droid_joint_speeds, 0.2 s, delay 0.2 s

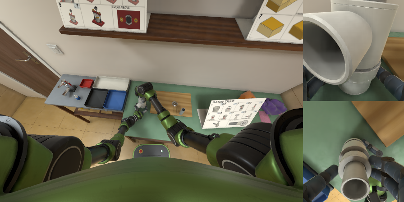R joints -31 16 81 12 -59 161, 544 78 949, 0 0 -100, -68 -73 0, 47, tips 0 -32 145, 12 32 146, -12 33 147. L joints -3 1 44 110 -56 -38, 538 80 827, 94 -26 -24, -26 -96 0, 53, tips 0 37 145, 12 -35 146, -12 -31 146. Torso joints 778. Base. Camera 97 0 1764, 46 -1 -89, -2 -100 0

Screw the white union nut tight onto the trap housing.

[0.15, 0.34, -0.49, 0.72, -1.03, -1.91, 0.57, 0.000, -0.009, 0.000, 0.000, 0.000, 0.000, 0.000, 0.002, 0.000, 0.00, 0.00, 0.00, 0.00, 0.00, 0.00, 0.70, 0.000, 0.000, 0.000, 0.000, 0.000, 0.000, 0.000, 0.000, 0.000, 0.000, 0.000, 0.000, 0.00]
